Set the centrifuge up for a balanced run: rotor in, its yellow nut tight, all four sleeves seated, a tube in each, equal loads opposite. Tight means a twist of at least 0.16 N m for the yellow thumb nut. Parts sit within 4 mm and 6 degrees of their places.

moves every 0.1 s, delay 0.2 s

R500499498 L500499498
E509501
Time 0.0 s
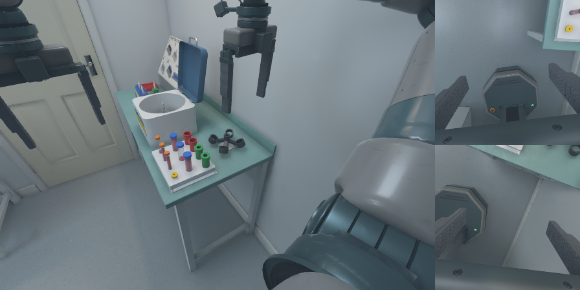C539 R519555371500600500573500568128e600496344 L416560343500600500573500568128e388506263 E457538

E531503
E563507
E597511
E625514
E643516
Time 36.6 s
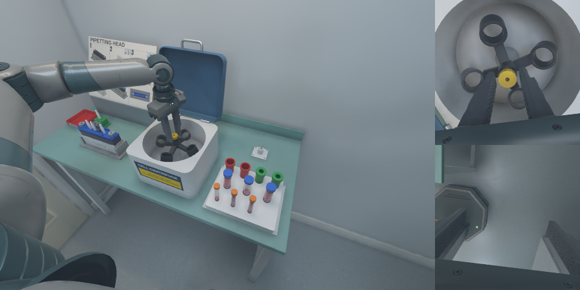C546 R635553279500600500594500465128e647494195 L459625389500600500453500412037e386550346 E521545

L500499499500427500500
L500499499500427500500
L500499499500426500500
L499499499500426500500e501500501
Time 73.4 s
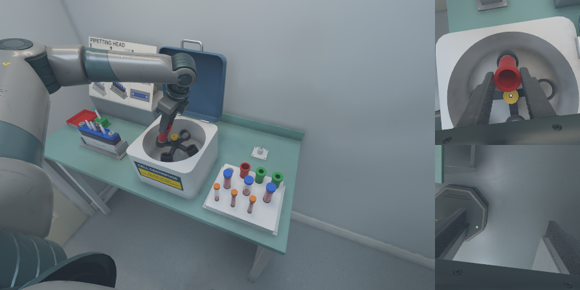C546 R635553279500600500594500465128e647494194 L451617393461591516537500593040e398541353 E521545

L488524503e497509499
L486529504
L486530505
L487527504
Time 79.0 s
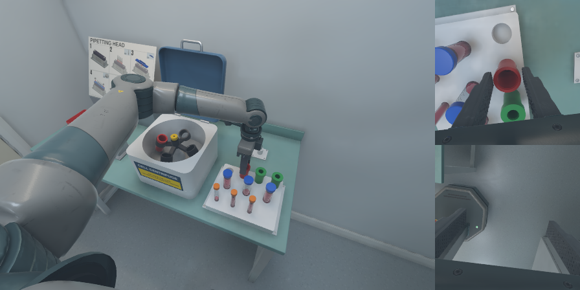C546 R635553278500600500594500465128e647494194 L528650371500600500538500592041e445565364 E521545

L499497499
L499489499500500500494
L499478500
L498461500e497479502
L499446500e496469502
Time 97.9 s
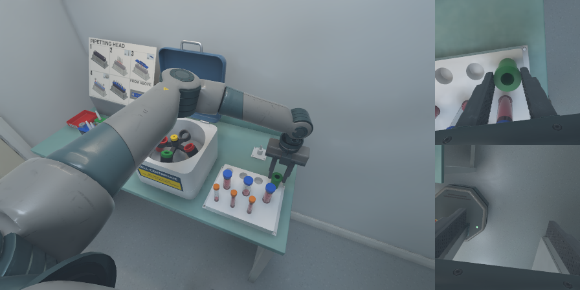C546 R635554279500600500594500465128e647494194 L558651359500600500593500462041e476560360 E521545

L498450499
L498433499e496461502
L499419500500500500500e497451500
L494412501e493447499
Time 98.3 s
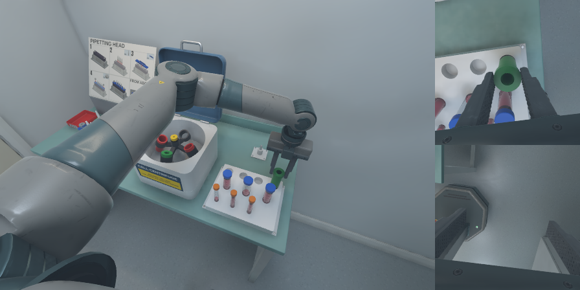C546 R635554278500600500594500465128e647494194 L558641359501600500593499462041e474556360 E521545

L485410503e485448499
L468419509501500500500e468453501
L448435517505500498500
L431456524507500497500
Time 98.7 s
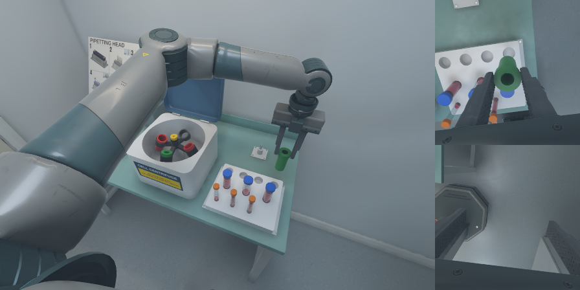C546 R635554278500600500594500465128e646494195 L556613360501600500593500462041e471539361 E521545

L419475529509500497500
L413489530509500497500e411496500
L411497531509500497500e408499494
L411500530508500497500
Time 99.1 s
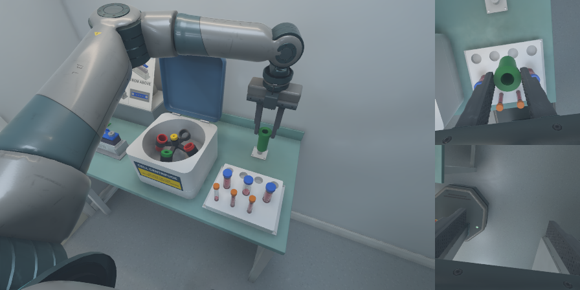C546 R635553279500600500594500465128e647494195 L535599367504600508593499462041e451528362 E521545

L411500530508500497500
L411500530509500497500
L410500531509500497500e413514471
L410501531509500497500e416515465
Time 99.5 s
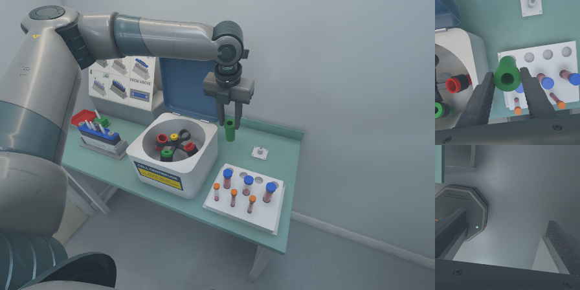C546 R635553278500600500594500465128e647494194 L508599377508598517593499462041e421529359 E521545

L411501531509500497500e418515459
L417505529509500497500
L427511527509499497500
L444522523509499497500
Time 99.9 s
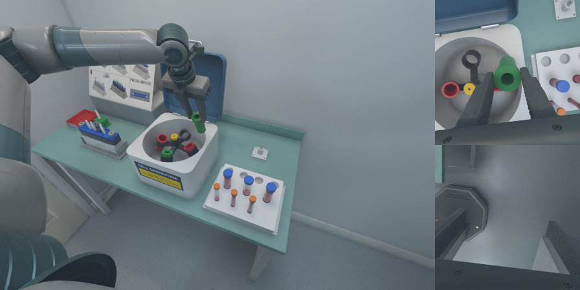C546 R635553279500600500594500465128e647494194 L480600387512596527592499462041e393534349 E521545

L462535519508499497500
L479539514507500498500
L491535509505500498500
L497524505
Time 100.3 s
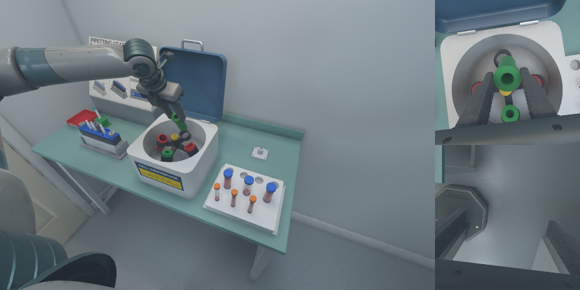C546 R635553279500600500594500465128e648494195 L463607395515592536593499462041e376541337 E521545

hold
L500504500501500500500
hold
hold
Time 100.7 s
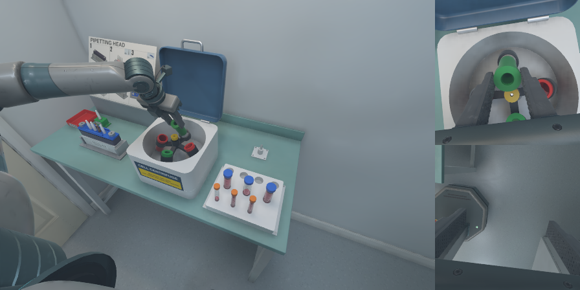C546 R635553279500600500594500465128e647494195 L461615397516591539593500462041e373546336 E521545

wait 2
L499499499
L500501499
L500504500501500500500
L501508501
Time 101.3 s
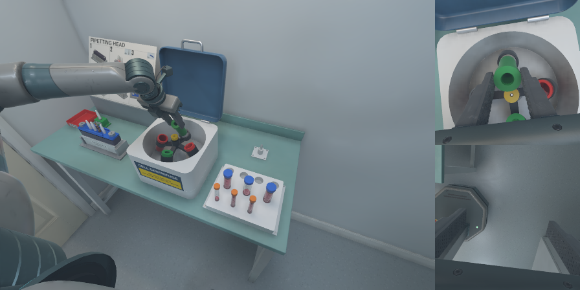C546 R635553279500600500594500465128e647494195 L462616397516591539593500462041e374546336 E521545

L502511503e506501505
L503515506
L504521509
L504527511
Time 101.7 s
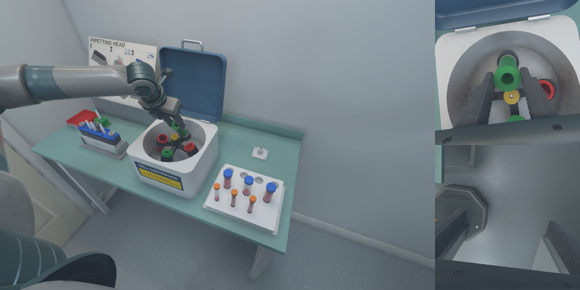C546 R635553279500600500594500465128e647494195 L462618398516591539593500462041e374547336 E521545

L505530512
L504529512
L504524510
L503518507
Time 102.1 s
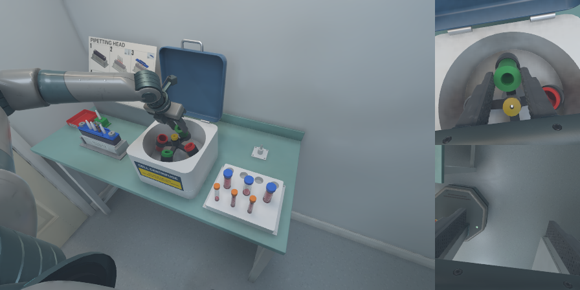C546 R635553279500600500594500465128e647494195 L463626401516591539593500462041e377549339 E521545

L502513504
L501508503
hold
hold
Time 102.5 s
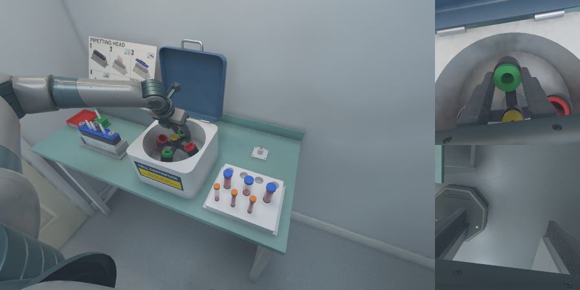C546 R635553279500600500594500465128e647494194 L464633404516591539593500462041e379552341 E521545

hold
hold
L500499499
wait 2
L501499499
hold
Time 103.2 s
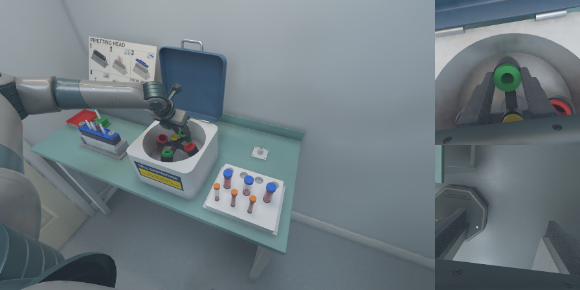C546 R635553279500600500594500465128e647494195 L465634405516590540593500462041e380552341 E521545

hold
hold
L500499499500500500511
hold
hold
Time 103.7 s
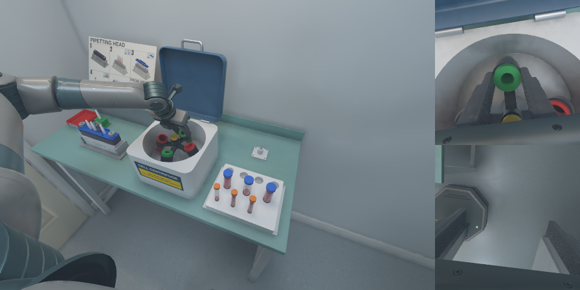C546 R635553279500600500594500465128e647494195 L465634405516590540593500462041e380552342 E521545

hold
L499498498
L497490494
Re500499503 L496478489e493489494
L496457479e488482490
L498443469499497500500e489476490
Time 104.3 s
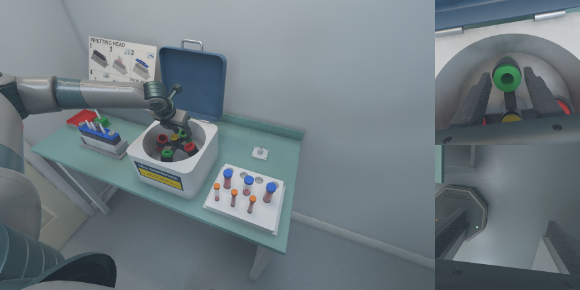C546 R635553279500600500594500465128e647494195 L465634404516591539593500462052e380552341 E521545

L507446461492483499500
L520461456483466498500
L535479454475450498500
L548492452471442498500e567485544
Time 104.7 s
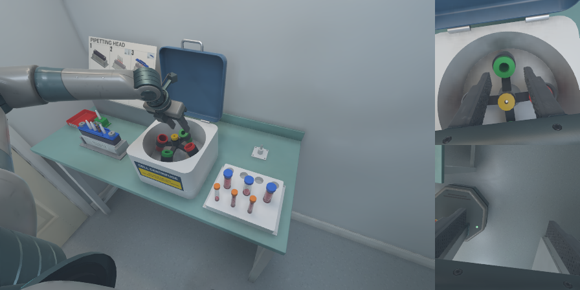C546 R635553279500600500594500465128e648494195 L465619397515591539594499466052e377546338 E521545

L557500450470438498500e571488542
L562502448474437497497
L566502447482440497500
L568503448490444498500
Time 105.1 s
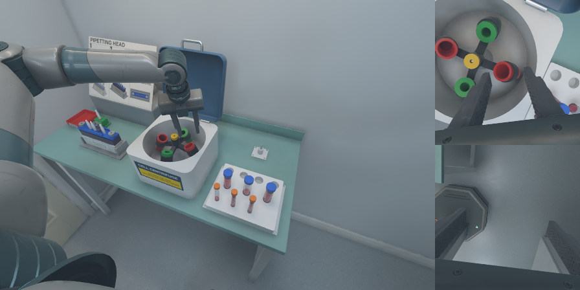C546 R635553279500600500594500465128e647494195 L477615382502599516597494524052e394541350 E521545

L566513452496449498500e564504522
L561526457499453499500e560508518
L545544467500466499500
L528558479500480499497
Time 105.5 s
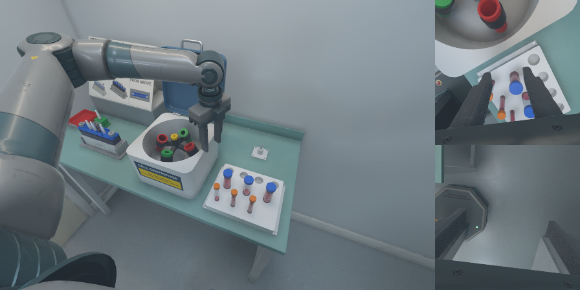C546 R635553278500600500594500465128e647494194 L498616366499600501564500577049e414540359 E521545

L512559490
L503553496
L499541498500499499500
L499530499
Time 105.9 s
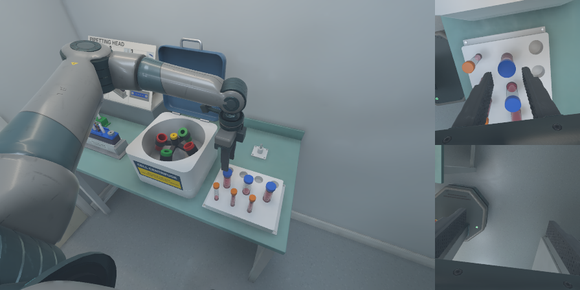C546 R635552279500600500594500465128e646493195 L510631358499600500538500592046e427546363 E521545

L500518499
hold
hold
hold
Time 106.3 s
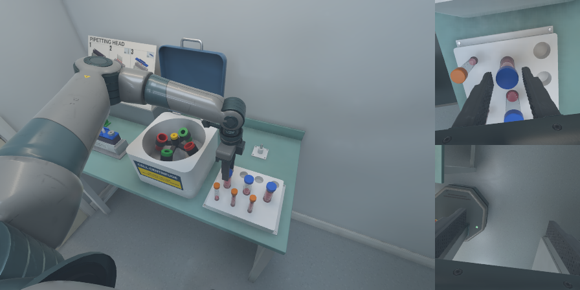C546 R635552278500600500594500465128e647493194 L511642358500600500537500593046e428554363 E521545

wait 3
L498500500
L497500500
hold
hold
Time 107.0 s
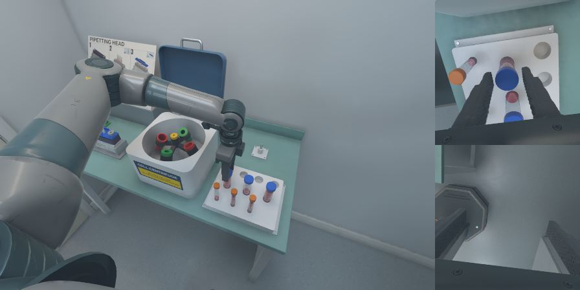C546 R635552279500600500594500465128e647493194 L511643358500600500538500593046e428555363 E521545

hold
hold
L499499499500500500483
hold
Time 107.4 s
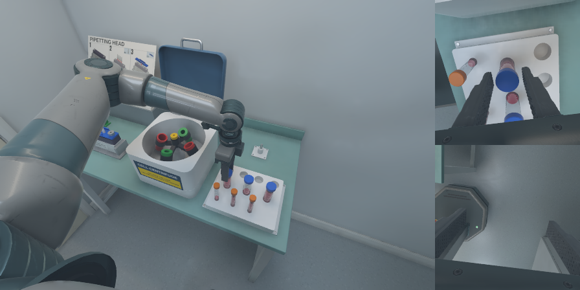C546 R635552279500600500594500465128e647493194 L510643358500600500538500593046e428555363 E521545

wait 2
L499495500500500500493
L499486500500500500504
L499472500
L499453499
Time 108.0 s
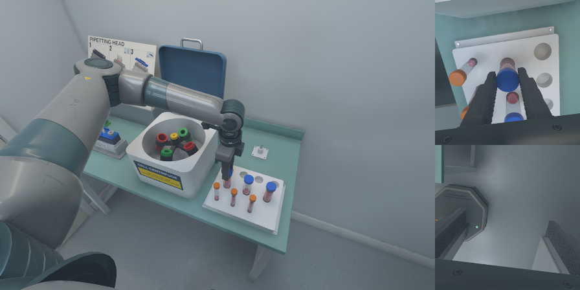C546 R635552279500600500594500465128e647493194 L510643358500600500537500593034e428555363 E521545

L499436499
L499421499e495455497
L496413501e493451495
L490409505e489450492
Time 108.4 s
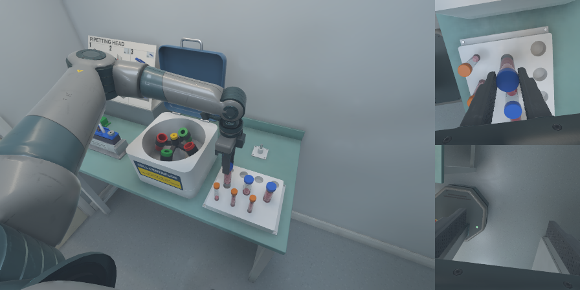C546 R635552278500600500594500465128e647493194 L510631358500600500537500593034e427548363 E521545

L478415512500500502500e482453489
L458429523502500507500
L439448534504500512500
L425469543506500515500
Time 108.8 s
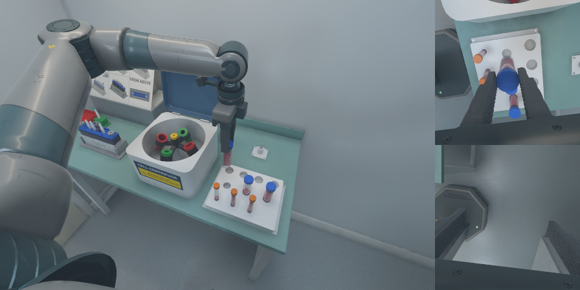C546 R635553279500600500594500465128e647493195 L507601360499600501538500593034e421529359 E521545

L418486548507500516500
L414496550507500517500e464500487
L416503549507500517500e466501487
L422509545507500517500
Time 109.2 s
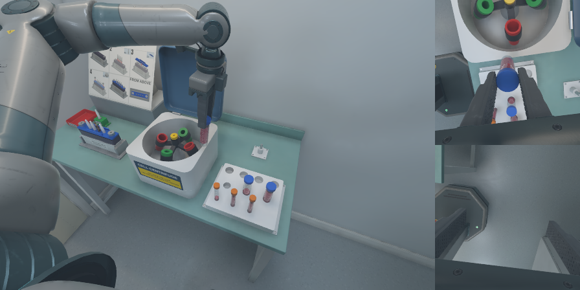C546 R635552279500600500594500465128e647493195 L488591372487599505538500593034e412526356 E521545

L434519537507500516500
L450531528506500513500
L466539518504500510500
L480537510503500507500
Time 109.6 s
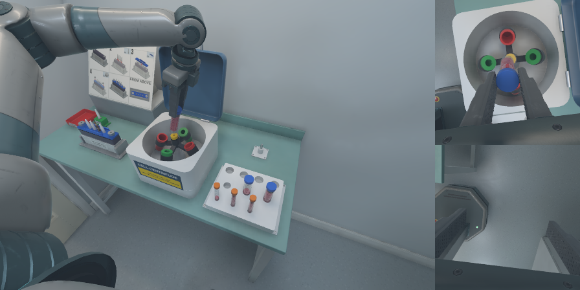C546 R635552279500600500594500465128e647493195 L464593386470595512538500593034e403527352 E521545

L490528504
L496516501
hold
L499502499
